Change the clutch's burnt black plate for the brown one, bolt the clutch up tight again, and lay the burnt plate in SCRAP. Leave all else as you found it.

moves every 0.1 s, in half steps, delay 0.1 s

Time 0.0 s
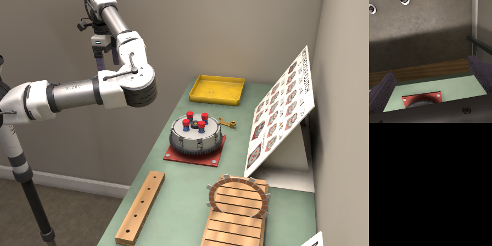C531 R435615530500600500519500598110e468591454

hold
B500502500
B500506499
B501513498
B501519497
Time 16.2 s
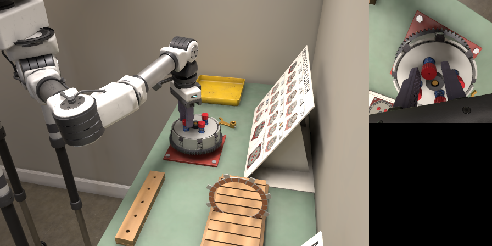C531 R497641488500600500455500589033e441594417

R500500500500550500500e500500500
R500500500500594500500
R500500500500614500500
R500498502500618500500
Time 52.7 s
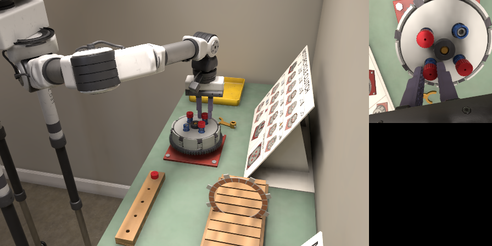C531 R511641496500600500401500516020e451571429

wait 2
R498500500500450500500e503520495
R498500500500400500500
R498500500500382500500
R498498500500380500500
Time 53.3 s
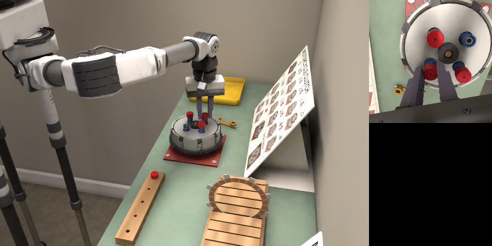C531 R511641496500600500402500480020e452574429

R500498500500380500500
R498498500500382500500
R500498500500382500500
R500498500500382500500
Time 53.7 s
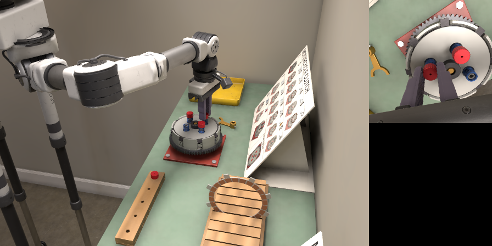C531 R511641496500600500454500411020e452578428

R500498500500382500500
R500498500500382500500e501524496
R500498500500382500500
R500498500500382500500
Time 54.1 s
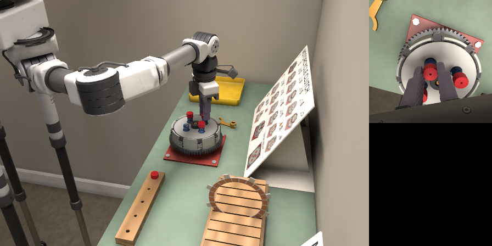C531 R512641496500600500541500409020e453583427

R500500500500382500500
R502500500500382500500
R502500502500382500500
R502500502500382500500
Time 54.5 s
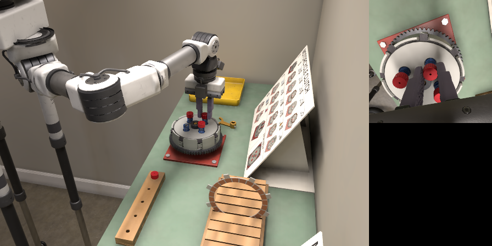C531 R512641496500600500597500475020e453586427

R502500500500382500500
R502500500500382500500
R500500500500382500500
R500500500500382500500e502518500
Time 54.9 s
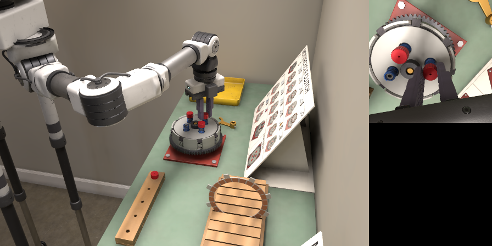C531 R512641496500600500580500559020e454589427

R500500500500382500500
R500500502500382500500
R500500502500382500500
R500500502500388500515
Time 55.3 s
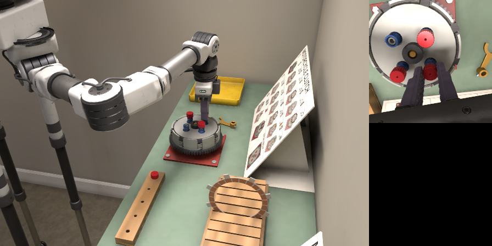C531 R512641496500600500515500599020e454591427

R500500502500418500514
R500500502500452500500
R500500500500478500500
R500500500500502500500
